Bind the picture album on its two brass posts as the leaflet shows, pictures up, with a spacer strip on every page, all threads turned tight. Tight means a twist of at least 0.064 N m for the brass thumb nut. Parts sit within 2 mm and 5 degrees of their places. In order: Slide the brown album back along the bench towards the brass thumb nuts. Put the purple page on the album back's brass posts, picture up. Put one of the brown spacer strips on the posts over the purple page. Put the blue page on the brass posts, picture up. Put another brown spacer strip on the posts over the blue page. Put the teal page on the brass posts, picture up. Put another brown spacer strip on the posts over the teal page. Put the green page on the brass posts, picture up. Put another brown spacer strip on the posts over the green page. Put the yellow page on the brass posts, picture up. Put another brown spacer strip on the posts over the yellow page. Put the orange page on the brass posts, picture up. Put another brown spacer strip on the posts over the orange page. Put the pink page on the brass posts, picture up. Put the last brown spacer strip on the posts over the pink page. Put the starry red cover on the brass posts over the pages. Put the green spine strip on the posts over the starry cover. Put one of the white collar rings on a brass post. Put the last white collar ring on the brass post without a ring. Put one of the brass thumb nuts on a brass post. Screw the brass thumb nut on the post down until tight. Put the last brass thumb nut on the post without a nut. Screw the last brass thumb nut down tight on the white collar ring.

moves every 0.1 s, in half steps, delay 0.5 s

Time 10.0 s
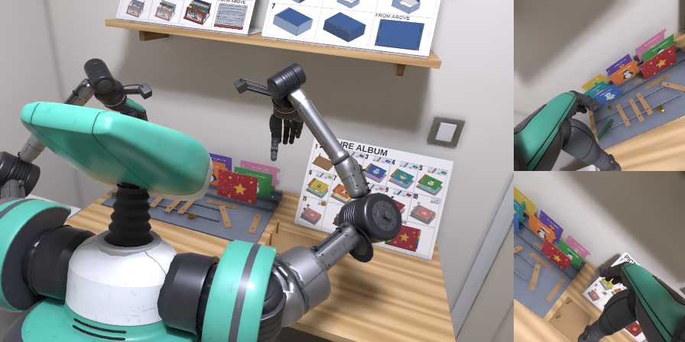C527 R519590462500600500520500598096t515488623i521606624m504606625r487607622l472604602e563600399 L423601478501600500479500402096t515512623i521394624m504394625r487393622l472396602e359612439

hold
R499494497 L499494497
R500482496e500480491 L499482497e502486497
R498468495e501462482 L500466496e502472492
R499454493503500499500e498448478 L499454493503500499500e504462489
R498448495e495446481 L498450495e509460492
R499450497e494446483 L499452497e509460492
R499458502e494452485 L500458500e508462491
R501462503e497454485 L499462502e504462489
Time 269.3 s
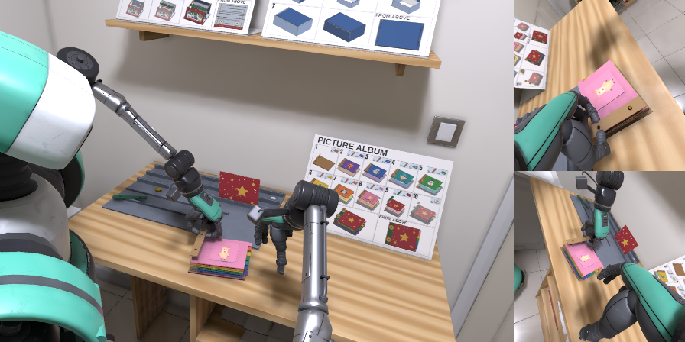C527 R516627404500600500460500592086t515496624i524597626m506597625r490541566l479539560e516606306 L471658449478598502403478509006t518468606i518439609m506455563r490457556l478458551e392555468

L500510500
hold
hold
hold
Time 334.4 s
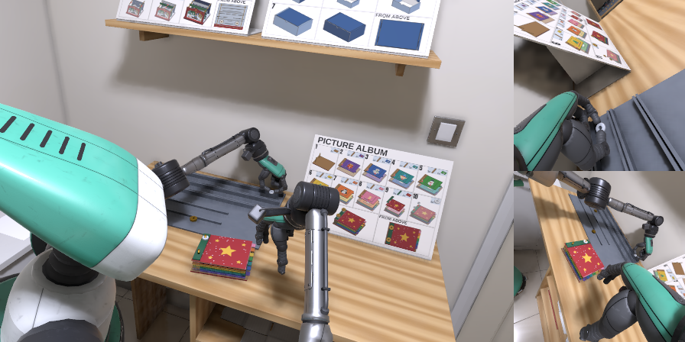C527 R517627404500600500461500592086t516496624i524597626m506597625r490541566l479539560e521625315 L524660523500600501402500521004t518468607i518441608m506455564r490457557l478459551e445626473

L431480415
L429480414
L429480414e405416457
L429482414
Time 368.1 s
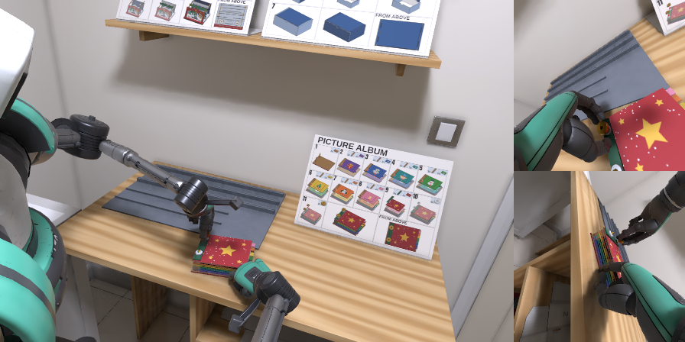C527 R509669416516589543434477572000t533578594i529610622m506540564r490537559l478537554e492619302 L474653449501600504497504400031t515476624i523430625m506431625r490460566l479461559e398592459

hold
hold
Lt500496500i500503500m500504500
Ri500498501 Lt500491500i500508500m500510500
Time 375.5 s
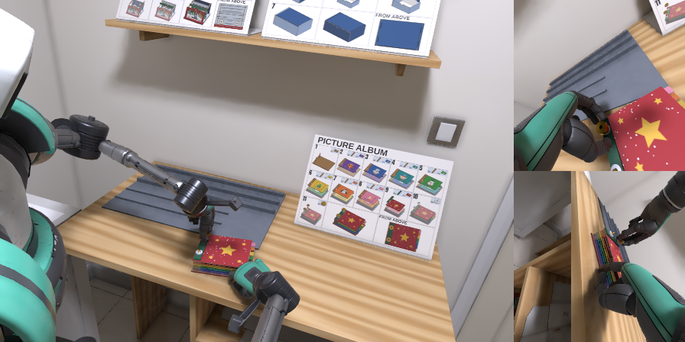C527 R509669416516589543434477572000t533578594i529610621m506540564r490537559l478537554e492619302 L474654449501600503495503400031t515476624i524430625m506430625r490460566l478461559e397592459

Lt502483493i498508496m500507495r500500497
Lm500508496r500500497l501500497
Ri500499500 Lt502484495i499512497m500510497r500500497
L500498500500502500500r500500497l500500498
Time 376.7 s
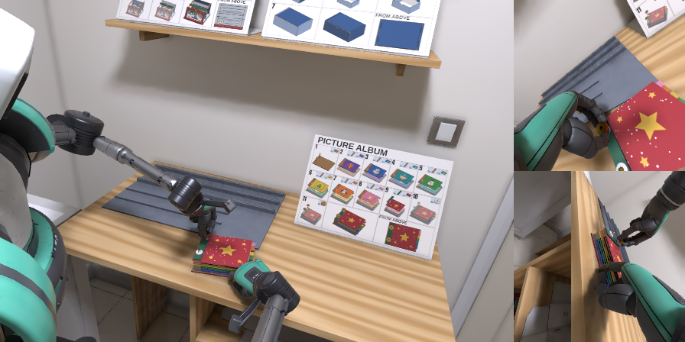C527 R509669416515589543434477572000t533578594i529611621m506540564r490537559l478537554e492619302 L474654449500600503473503404015t516467623i524437625m506438625r490460559l479460554e394590460

Ri500501500 L498502503498572499500
L498502503498564499500t500483494r499499499
Ri500500501 L500502504498562499500
L500502504499562502500
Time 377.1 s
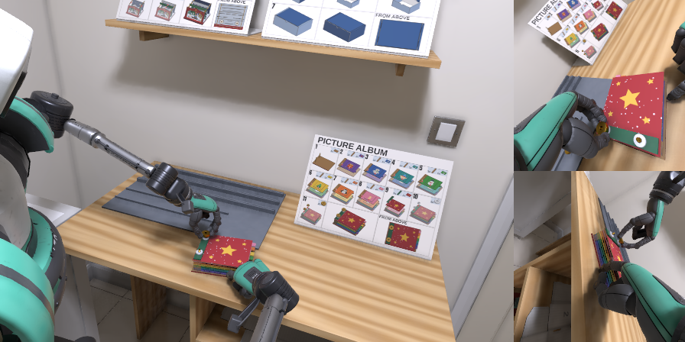C527 R508669416516589543434477572000t533578594i529609620m506540564r490537559l478537554e492619302 L474654449502600502413503451015t516467623i524437625m506438624r490459558l479459552e376580461

Ri500499501 L501502503499562502500
Ri500498501 L502504501499562502500
L502504501499572502500
L502502501499590502500e560520508
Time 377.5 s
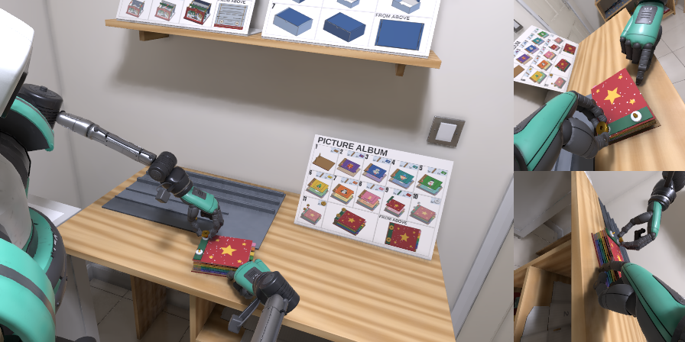C527 R509669416516589543434477572000t533578594i529610620m506540564r490537559l478537554e492619302 L474653450503600500400503503015t516467623i524437625m506438624r490458557l478459551e370576460

Re506494501 L503502499497604501500
L504502498498610503500
L504500498498612503500
L505500496501612503500
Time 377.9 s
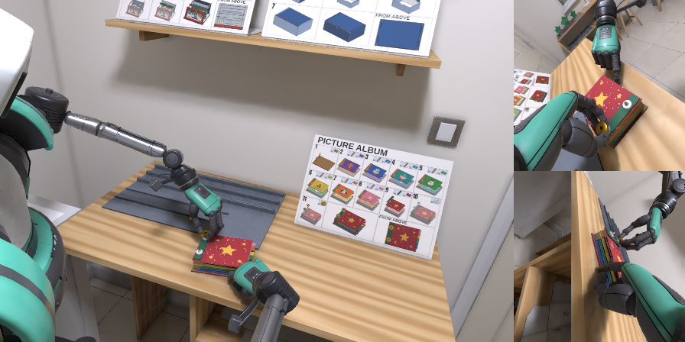C527 R508669416516589543434477572000t533578594i529610621m506540564r490537559l478537554e492619302 L474653450503600499412503547015t516467623i524437625m506438624r490458556l478459551e374577461

Ri499499500 L503500495501612503500
L503500495500614504500e604504474
L503498495502614505500
L503498495502612504500
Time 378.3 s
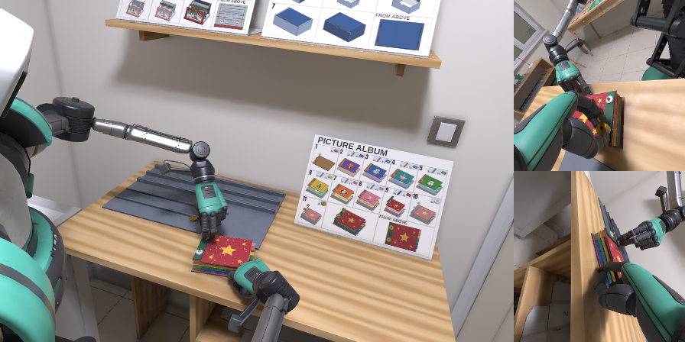C527 R508669416516589543434477572000t533578594i529610621m506540564r490537559l478537554e493618302 L475654451502600497468504595015t516467623i524437625m506438624r490458556l478459551e389582462

L503498495502590504500t499490497i499505499m500503499
Ri500499501 L502498497502546504500t500499500i500501500m500501500
L501498498501492503500t500501500i500499500m500499500
L500500500502438501500t499501500m500498500e475500511
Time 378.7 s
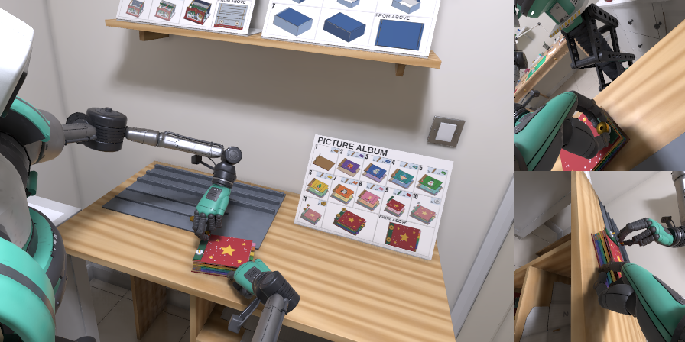C527 R508669416516589543434477572000t533578594i529609621m506540564r490537559l478537554e493618302 L475654450500600496549503587015t516468623i524437625m506439624r490458556l478459551e411586458

L499500502500402500500t499502500i500498500m500498500
L498502503500390500500t500502500i500498500m500497500
L495502504500388500500t500504500i500496500m500496500e409496527
L494500503501388498500i500498500m500497500
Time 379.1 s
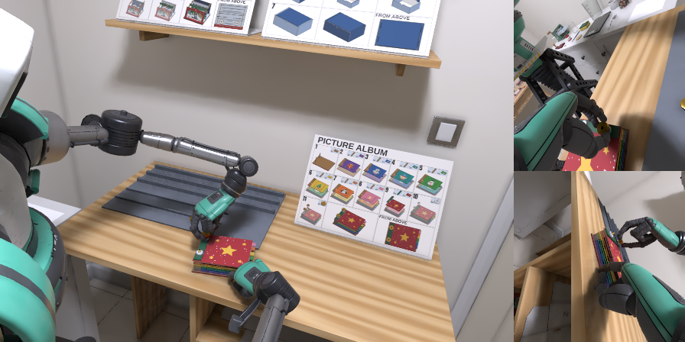C527 R509669416516589543434477572000t533578594i528609622m506540564r490537559l478537554e493618302 L475654450498600498584503554017t517469624i524436625m506438625r490458556l478459551e421585454

L495500502499388497500t500503500i500498500m500497500r500501504l500501502
Ri500500499 L496500502499388497500l501502506
L496500502499390497500t500502501m500498501r500501507
L495500502501392498500l500500502
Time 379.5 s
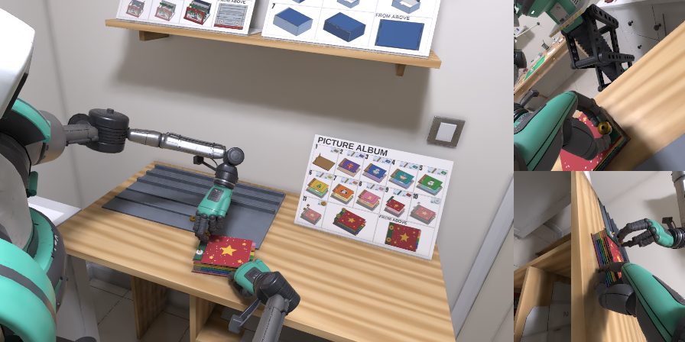C527 R509669416515589543434477572000t533578594i529609622m506540564r490537559l478537554e493618302 L476654450499600497530503595022t516471624i524433625m506435624r490458556l478459551e412586458

L496500500501400498500r500500504l500500502
L497500498499418497500
Ri501500501 L499500497499432497500r500500502l501501502
L499500497501438498500
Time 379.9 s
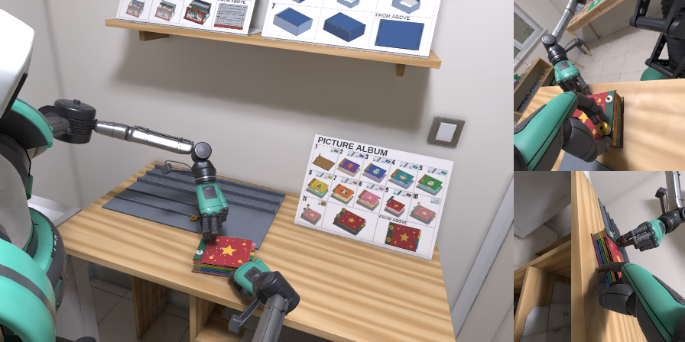C527 R508669416515589543434477572000t533578594i528609621m506540564r490537559l478537554e493618302 L475654450501600497451503587028t516475624i524431625m506431625r490459560l479460555e390583462

L499498497501438498500l500500501
L499498497501438498500l500500501
L499500497501438498500
L500500500501436498500
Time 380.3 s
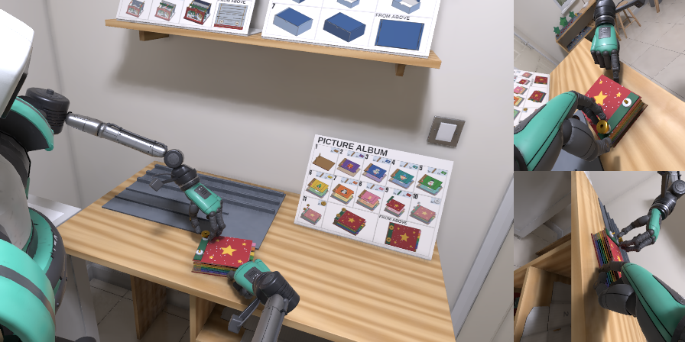C527 R508669416516589543434477572000t533578594i528610621m506540564r490537559l478537554e493618302 L474654450502600499407503537030t515476625i524431625m506430625r490460565l478461558e374577461

L503498499501422498500e522510506
L503498499501410498500
L505496498501400498500
L502498497501392498500
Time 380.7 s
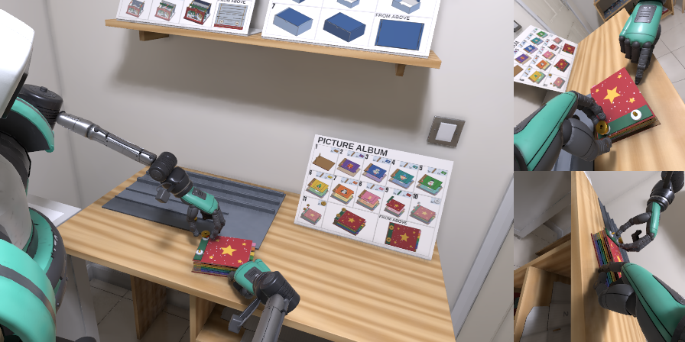C527 R509669416516589543434477572000t533578594i529609622m506540564r490537559l478537554e493618302 L474654450503600500400503493030t515476625i524431625m506430626r490460566l478461560e370576460

Ri500501499 L502498497503388499500e602550498
L502500497502392501500
L502500497501426503500
L499500497500468504500
